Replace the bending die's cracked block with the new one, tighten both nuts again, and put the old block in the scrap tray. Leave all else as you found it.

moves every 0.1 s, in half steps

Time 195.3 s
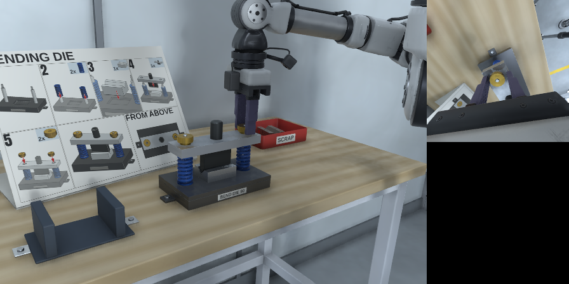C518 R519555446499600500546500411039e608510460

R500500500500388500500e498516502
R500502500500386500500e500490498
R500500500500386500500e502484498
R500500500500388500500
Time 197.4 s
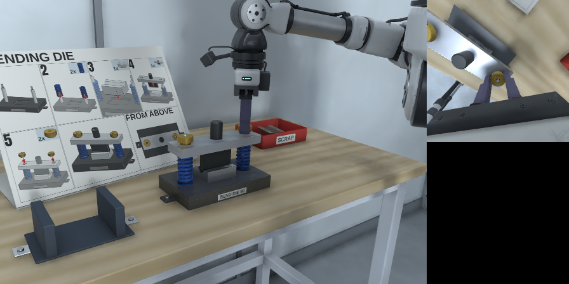C518 R519555447500600500520500598029e608511460

R500500498500612500500e509472496
R500500498500614502500
R500500498500614502500e505468493
R500500498500614500500
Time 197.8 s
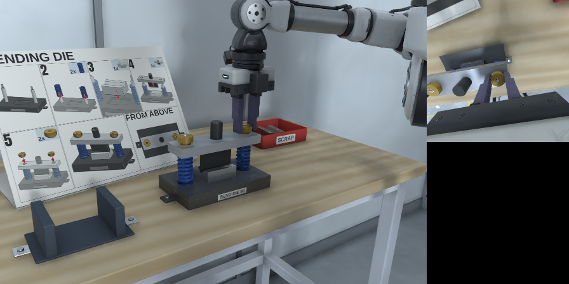C518 R519555447500600500586500552029e608505459

R500500498500614500500e505468493
R500500498500614502500e504466491
R500500498500614502500
R500500500500614502500e504468491
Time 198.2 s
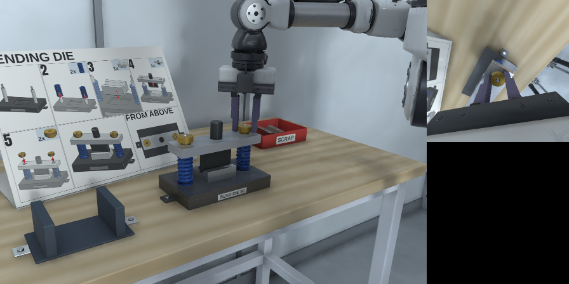C518 R519555446500600500596500472029e609499458

R500500500498614502500e503460487
R500500500498614502500
R500500500500612502500e501464487
R500500498500612500500e502492498
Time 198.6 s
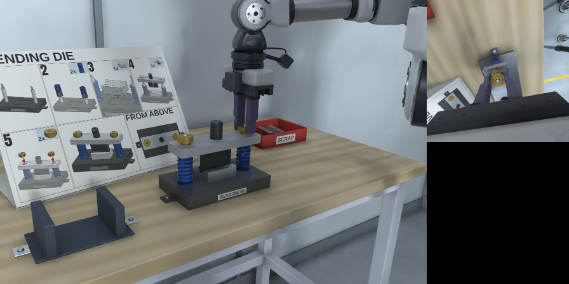C518 R519555446500600500544500410029e609491455

R500500498500614500500
R500500498500614500500e502504502
R502500500500614500500e502506502
R502500500500614500500
